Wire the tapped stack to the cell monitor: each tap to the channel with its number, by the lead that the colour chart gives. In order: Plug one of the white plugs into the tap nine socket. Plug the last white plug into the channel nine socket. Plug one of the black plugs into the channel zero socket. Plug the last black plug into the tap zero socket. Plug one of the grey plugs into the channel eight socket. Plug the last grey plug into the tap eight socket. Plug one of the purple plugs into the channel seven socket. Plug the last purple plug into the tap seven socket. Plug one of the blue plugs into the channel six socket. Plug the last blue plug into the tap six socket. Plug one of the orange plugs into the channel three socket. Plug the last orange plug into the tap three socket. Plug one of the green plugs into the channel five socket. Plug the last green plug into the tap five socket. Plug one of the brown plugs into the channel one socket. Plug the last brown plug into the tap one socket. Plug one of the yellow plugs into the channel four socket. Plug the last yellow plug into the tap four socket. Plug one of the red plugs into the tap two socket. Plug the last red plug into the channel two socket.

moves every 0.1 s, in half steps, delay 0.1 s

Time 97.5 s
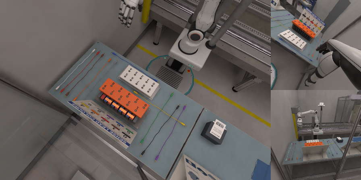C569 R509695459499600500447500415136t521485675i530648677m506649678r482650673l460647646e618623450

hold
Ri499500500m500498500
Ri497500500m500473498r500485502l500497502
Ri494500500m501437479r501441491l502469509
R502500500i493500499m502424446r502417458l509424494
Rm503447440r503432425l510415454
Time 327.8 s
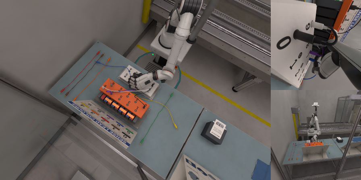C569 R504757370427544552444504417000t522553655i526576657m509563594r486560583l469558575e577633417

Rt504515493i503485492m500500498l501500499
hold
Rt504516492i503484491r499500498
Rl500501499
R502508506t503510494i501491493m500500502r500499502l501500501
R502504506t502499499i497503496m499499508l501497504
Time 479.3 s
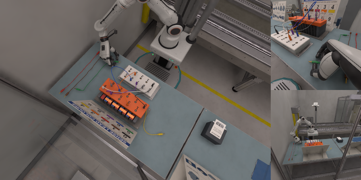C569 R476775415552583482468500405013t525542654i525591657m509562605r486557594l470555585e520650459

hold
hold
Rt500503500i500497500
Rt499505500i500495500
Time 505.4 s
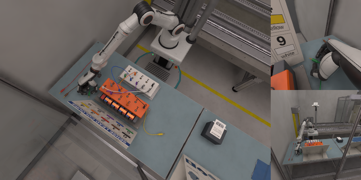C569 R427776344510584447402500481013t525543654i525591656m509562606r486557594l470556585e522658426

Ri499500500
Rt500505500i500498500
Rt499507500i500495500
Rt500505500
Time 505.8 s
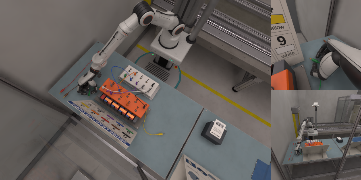C569 R427776344510584447402500480010t525545655i525590656m509562605r486557594l470556585e522658426

Ri500495500
Rt499502500i500495500
hold
Rt499503500i500495500
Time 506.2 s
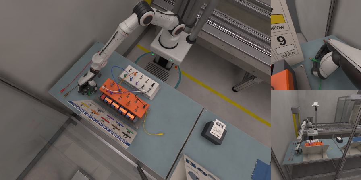C569 R427776344511584447402500480003t525548655i525584657m509562605r486557594l470556585e522658426

Rt499503500i500495500
Rt500504500i501495500
Rt499504500i500498500
Rt499501499i500499499
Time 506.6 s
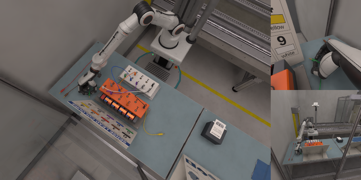C569 R427776344511584447402500480000t525550655i526580657m509562605r486557594l470556585e522658426

Rt500502498i501497498m500500498r500500498l500500498
Rt500504497i501494497m500499495r500500496l501500496
Rt500505498r500500496l501501496
Rt500506499m500500495r500500496l501501496
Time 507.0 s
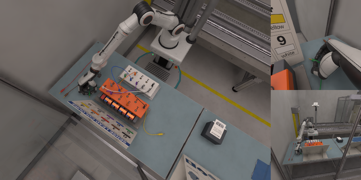C569 R427776344511584447402500480000t525550654i526578656m509561601r486557590l470556581e522658426

Ri501495498m500500495r500500496l501501496
Rt500506498r500500496
Rm500500496r500501496l500501497
Rm500500496r500501496l500501497
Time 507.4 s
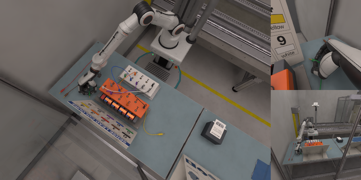C569 R427776344511584447402500480000t525551654i526578656m509561596r486557586l470557577e522658426

Rt500508497i501493496m500500496r499501496l500501497
R502494504t501513495i502488494m500501497r499502498l500501498
R502486506500500502500t502517492i503484491m500502498r499502498l500501498
R504478510t502515493i503485492m500502498r500502498
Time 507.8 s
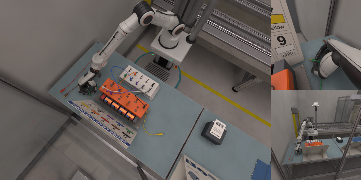C569 R427776344511584447402500481000t524552654i526578656m509562591r486559582l469559574e522658426

R508470512498500504500t502511495i502489494m500502498r500502498l500501498
R516454516500496508500t501507497i501492496m500501498r500502498
R524434522500494512500
R536410528500490518500t502508497i502491496
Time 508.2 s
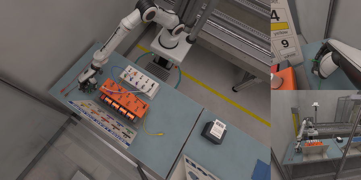C569 R429767347507584447402495479000t524552654i526578657m509564589r486561579l469560572e525653428

R548396533502488524500t502511496i502490495
R554392531504486528500t502512494i502488493
R556398527504486528500t502514493i502487492
R556404523504486530500t503516492i503485491
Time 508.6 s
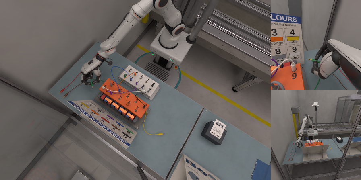C569 R437746354495585448407477472000t524552654i526578657m509564589r486561579l469560572e540638436

R556410521506488532500t503517491i504483490
R556414519508488532500
R556418515508488532500
R556422511508490534500
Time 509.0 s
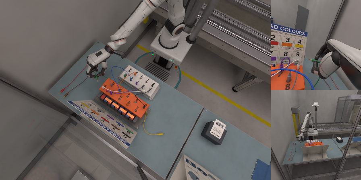C569 R448726358477584451418457464000t524552654i526578657m509564589r486561579l469560572e558628445

R556424509510492536500
R554428507510492534500
R554432505512494534500
R554438501512494534500
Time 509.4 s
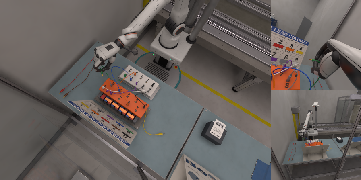C569 R459708361455578457436438455000t524552654i526578657m509564589r486561579l469560572e579622455

R554440499514496534500
R550444497514496532500
R550448493514496530500
R550452491516498528500
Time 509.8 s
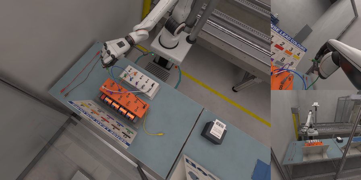C569 R468697361439570462451430448000t524552654i526578657m509564589r486561579l469560572e588622462

R548456489518498528500
R546462485518498526500
R544466483520500524500
R542472481522500522500
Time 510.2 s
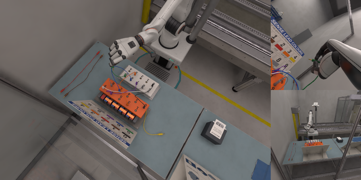C569 R478687359426560471466428439000t524552654i526578657m509564589r486561579l469560572e595623469

R540478477524500520500t503516492i503485491
R538486473526500516500t503514494i503487493
R536494468528500514500t503509496i502491495m500501499r499501499
R532504464530500512500t502508497i501492496
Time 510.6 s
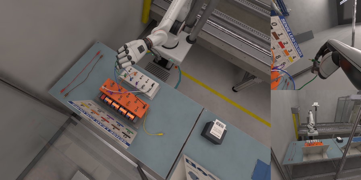C569 R487683353417553484476439425000t525552654i527578657m509564588r486561579l469560572e593624473

R529518458534500510500
R523534448538498507500m500499501
R515554440542498505500t502510496i502491495
R505580434546500503500t502512495i502489494
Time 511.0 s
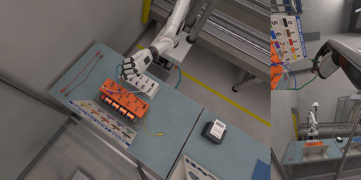C569 R492690343414551499478461410000t525552655i526578657m509564588r485562579l469560572e586622462

R495600428546500501500t503513494i503487493
R485610432540500497500t503515493i503486492
R479608442532500496500t503517492i503484491
R477592458522500496500t503517491i502483489
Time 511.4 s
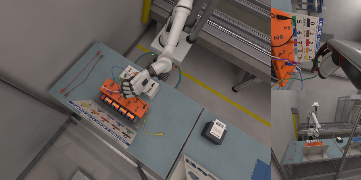C569 R489714329415550516476491403000t525552655i527578657m509564589r485562579l469560572e577626435

R480572472512500496500
R486548486506498498500
R492528494502498498500
R494510500t501518491
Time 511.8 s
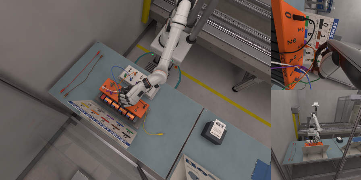C569 R486726325416550521476500403000t525552655i531578657m509564589r485562579l469560572e573630425

R496500502t501515493i498486492
Rt500510495i497490494m500501499
Rt501509496i499491495
hold
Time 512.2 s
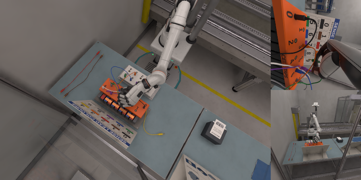C569 R486726324416550520476499403000t524552655i526578657m509564588r485562579l469560572e573630424

Rm500500501
hold
hold
R500498504500500502500
hold
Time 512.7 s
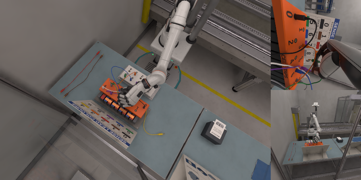C569 R485726324416550520476499403000t524552655i527578657m509565589r485562579l469560572e573630424

hold
hold
R498502504
R498506504498500502500
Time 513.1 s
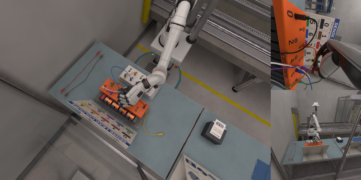C569 R485726324416550520476499403000t524552655i527578657m509565589r485562579l469560572e573630424

R498516504494500506500
R498524506492500510500
R498528506494500510500t502510496i501490495m500499500
R500524504496500506500t502512495i502488494r500499500
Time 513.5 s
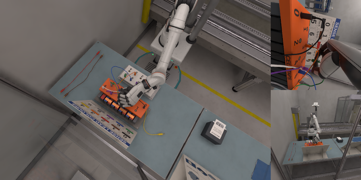C569 R485730325413546518476494403000t524552655i527578657m509565589r485562579l469560572e572631422

R500520504t502513494i502487493
R500514502
R500510502t502509496i501491495r500501499
R500508504t502509496r500501500
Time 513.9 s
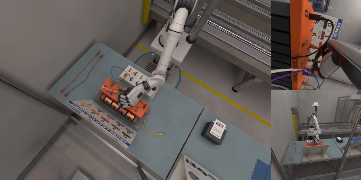C569 R485735325413545518476493403000t524552655i526578657m509564589r486561579l469560572e571633418

R500508504
R500506504
R500504502
Rt501510495i501490494
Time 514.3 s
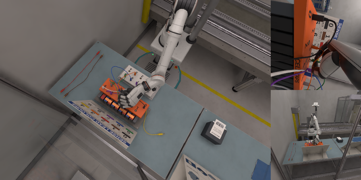C569 R485736325413545518476492403000t524552655i527578657m509564589r486561579l469560572e571634418

Rt502512494i502488493
Rt502514494i502486493
Rt503515493i503485492
R500502504t503518491i503482490
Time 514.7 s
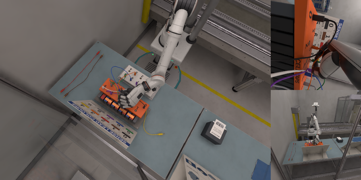C569 R485737325413545518476493403000t523552655i526578657m509564589r486561579l469560572e571634417

R500508504t504519490i504482489
R500516506i502481488
R502520506
R500516504
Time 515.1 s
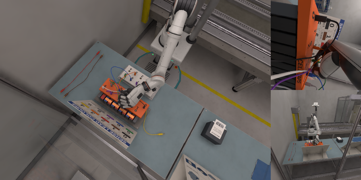C569 R485738325413545518476492403000t523553655i526578658m509564589r486561579l469560572e570634417

R500520504500500500500
R500522504
R500526506
R500522506
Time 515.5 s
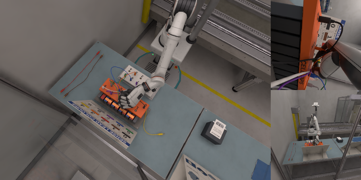C569 R485740325412545518476492403000t522553655i526578658m509564589r486561579l469560572e570635415

hold
hold
hold
R500508506t506516492i504483490m500500501r500499501l501499501
R500500506t504506496i501495494m500501505r500499502l500500504
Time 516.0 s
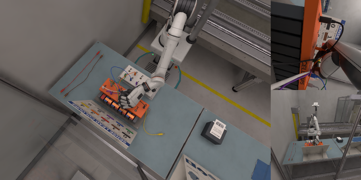C569 R485740325412545518476492403000t521553654i526578658m509564589r486561579l469560572e570636415

R500498506t504494499i500508498m500499512r500499507l501497509
R500498504t503489501i499512499m500498513r500498508l501497507
Rt501488502i498512501l501498504
Rt501490502i499506501m500499505r500499503l500500502
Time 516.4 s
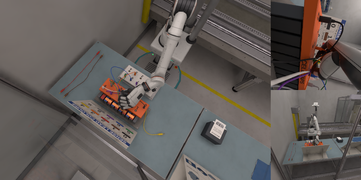C569 R485740325413545518476492403008t524546654i525588656m509562602r486559587l469557580e570635415

Rt501494501i500501500r500500503l500500502
Rr500500503l500500502
Rr500500503l501500502
Rt499500500
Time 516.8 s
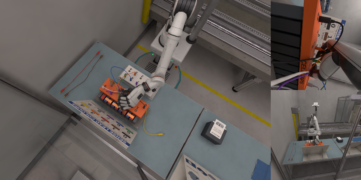C569 R485740325413545518476492403016t525539655i525591657m509561605r486558591l469556583e570635415

Rt500501500r500499502l501499501
Rl500499501
R502498502t500501500
R508492502t500501500
R514486500t500502500r500500501
R518478500
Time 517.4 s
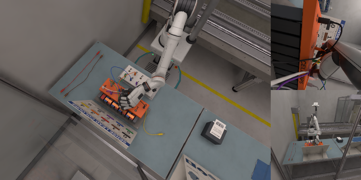C569 R486739325413545518476492403014t524541655i525591657m509561605r486557593l469555584e570635416

R522468498
R522440498496502498500
R516412500494506498500
R488394508486512494500
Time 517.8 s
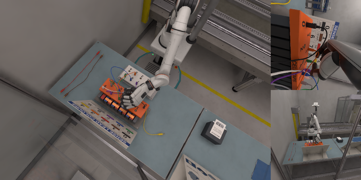C569 R491730324413546518475491404013t525542655i525591657m509561605r486557594l469555584e574632420

R454388515478518490500
R418404525470524488500
R396428531464530486500
R384452534460532483500
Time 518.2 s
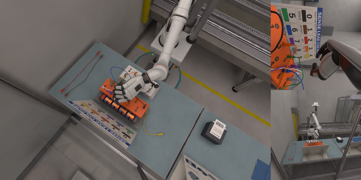C569 R476708329421558521457474413013t525542655i525591657m509561605r486557594l469555584e573627431

R380470534458532485500
R384490536460532485500
R386502534460532485500
R392512535458532487500
